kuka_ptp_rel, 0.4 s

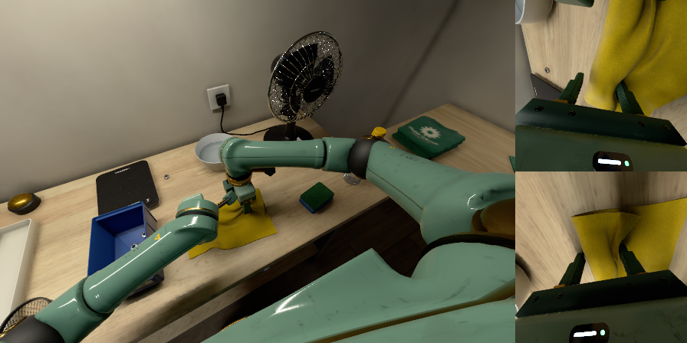R joints 60 31 -77 98 94 -107 7, 434 -128 17, 0 1 -100, -100 -1 0, 62. L joints 42 11 -73 106 48 -120 25, 427 0 38, 55 0 -84, -84 -1 -55, 61. Torso joints 402. Base. Head -25 50. Camera 115 -33 555, 58 -27 -77, -42 -91 0

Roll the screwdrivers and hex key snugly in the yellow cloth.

R: PTP_REL {A1 0.04, A2 0.18, A3 0.05, A4 0.06, A5 0.18, A6 -0.02, A7 -0.10}
R: GRIP(53.6)
L: PTP_REL {A1 -0.47, A2 0.40, A3 -0.10, A4 0.32, A5 -0.42, A6 0.56, A7 0.00}
L: GRIP(52.2)
